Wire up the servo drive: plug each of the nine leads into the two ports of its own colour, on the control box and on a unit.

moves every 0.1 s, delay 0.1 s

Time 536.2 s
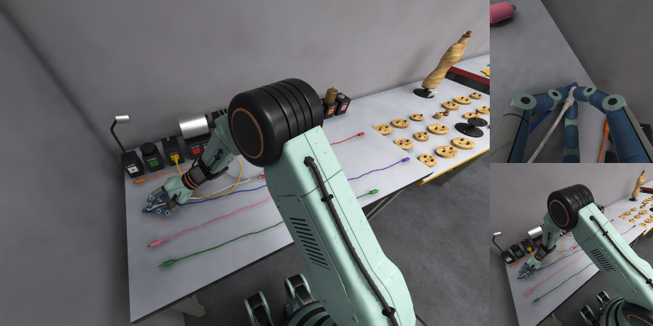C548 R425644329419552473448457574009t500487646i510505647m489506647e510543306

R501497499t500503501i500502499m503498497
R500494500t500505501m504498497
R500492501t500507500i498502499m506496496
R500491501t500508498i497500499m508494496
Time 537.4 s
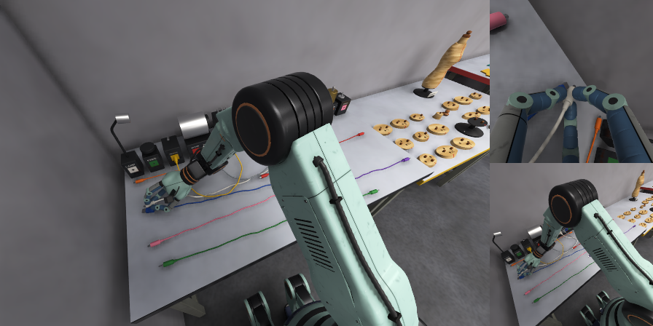C548 R425639330419552473448457574010t500485645i510504646m488505647e512540304

Rt500512499i497503499m508496496
R499499501500502500500
R497498501499504501500
R496497501498507501500i500498501m502498500
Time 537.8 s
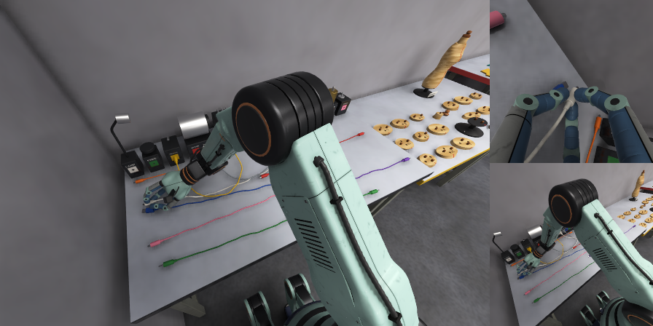C548 R424638331418551474450457575010t500489647i510508646m488508647e512540304

R495496503498509501500i500496501m504496499
R493495505498512501500i500494501m505493498
R491495505497515502500i498494499m509489495
R491495506497516502500i497495498m511487492
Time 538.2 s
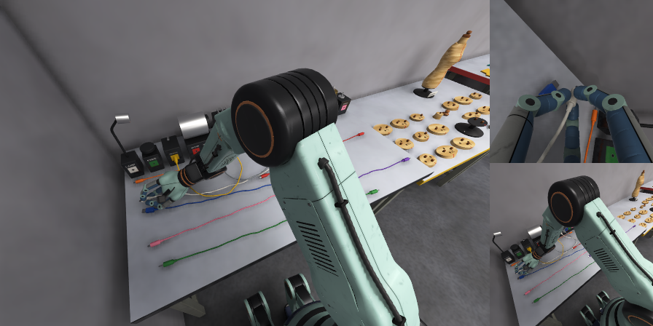C548 R422637332414549486463459583010t500491647i512504648m487509649e512538302

R492496506496516501500i495498497m513485490
R493497507496516501500
R493498507497516502500
R492499506497516503500
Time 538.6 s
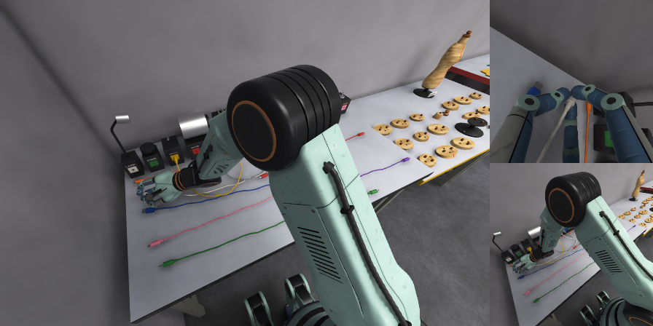C548 R418635336412547504485464592009t500489647i511503647m487506648e511535299

R491500506497515503500i498506500m505500498
R491500506497515503500i498509499m508500497
R491500505497516503500i497510498m510499495
R492500505497516504500i496508497m513494493
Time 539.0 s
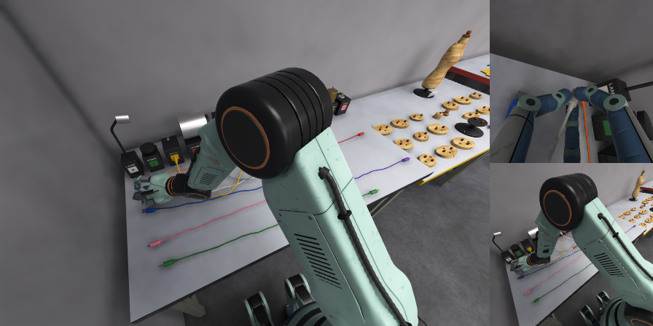C548 R414635339413544522508468595010t500492646i511508647m487510648e508535296

R492500506497516504500i495502498m515489491
R492500507497516504500i495494499m515485490
R492499507497516504500
R492499507498515504500
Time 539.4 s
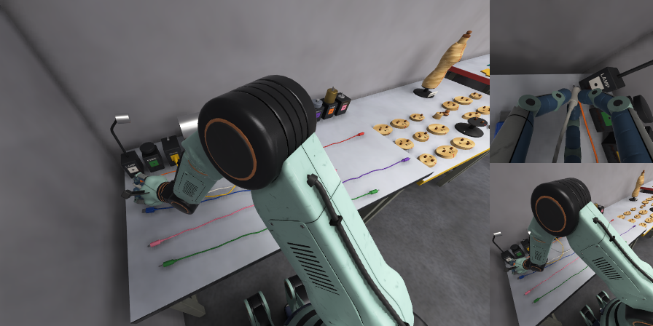C548 R411635342418540540532474591009t500490647i510511647m490508647e504536293

R492500507498515504500i500491500m499496500
R492500508497516504500i500488499m499496500
R492500507498516504500i500485498m499494500
R492501506499516504500i496486495m502494498
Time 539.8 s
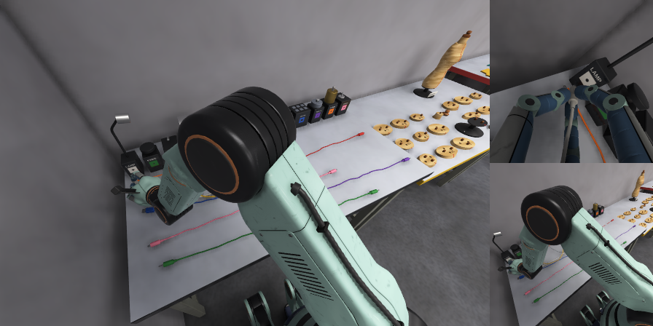C548 R407634346427538557554481582009t500491646i513503648m487506648e499538291

R491502505499516504500i493494495m505495497
R491504506499516504500i496504499m503501499
R492504507499516504500i497507500m502503500
R492505508499516504500i498507500m501503500
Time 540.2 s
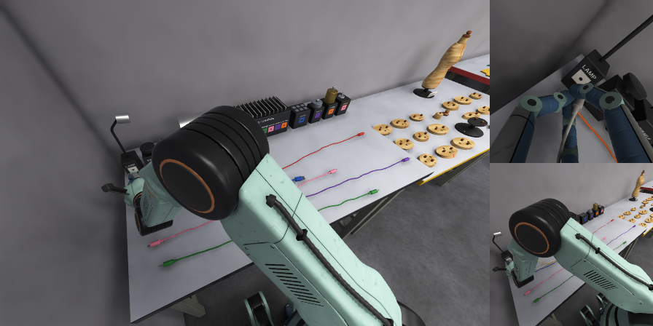C548 R404636349440535572572486568003t500495645i512500647m489503647e492543288

R492504510499515504500
R494503513500509502500
R495503514500504501500
R496502510
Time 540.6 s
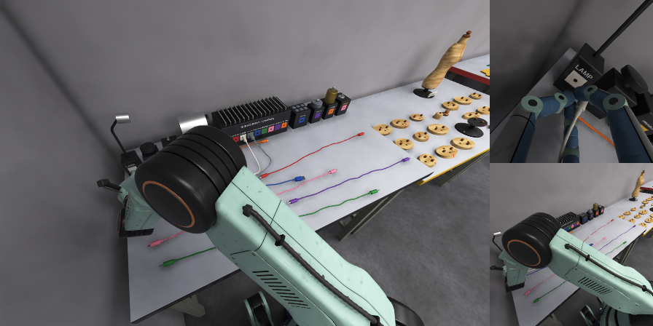C548 R402637355452533581583490554003t500496644i511505647m489505647e485549287

R496501506500500500500
R498501503
hold
hold
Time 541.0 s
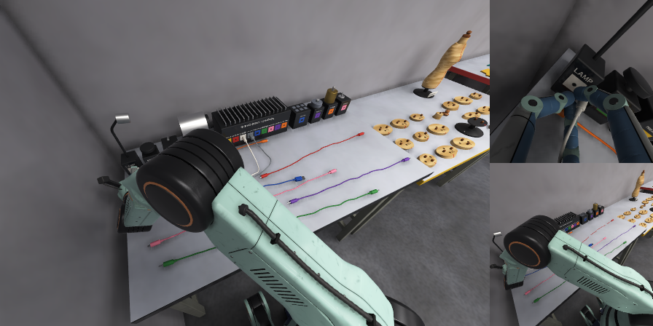C548 R400638357452533581584490554003t500496644i511505647m489505647e484551288

hold
R500500500500500499500
R501500500501500498500
R502499499502500496500
R504499499503500494500
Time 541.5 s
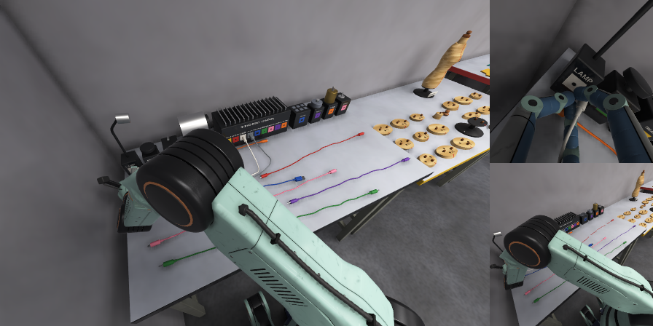C548 R400638357452534581584488554003t500496644i511505647m489505647e484551288

R505499500504500492500
R506499500504500491500
R506499499504500490500
R506500499504500490500
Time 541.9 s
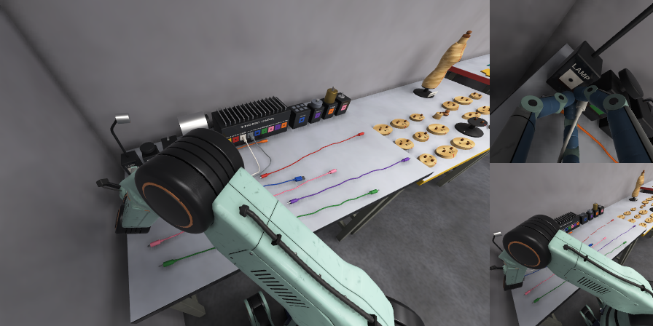C548 R403637357456534583581476553003t500496644i511505647m489505647e484550287

R505500499504500490500
R505500498505500490500
R504500498505500491500
R504500499504500491500
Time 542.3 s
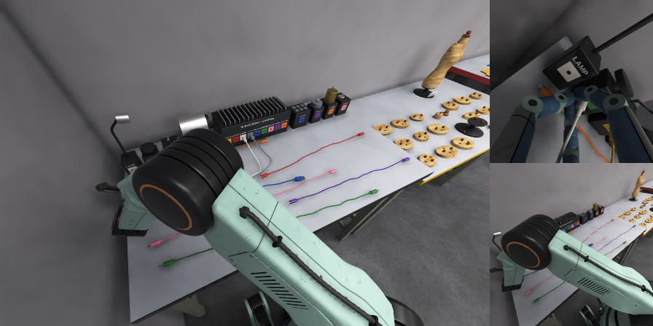C548 R405637356461535585576460551003t500496644i511505647m489505647e484550286

R505500500504501490500
R505500500505500490500
R504500500505500490500
R504500499504500490500
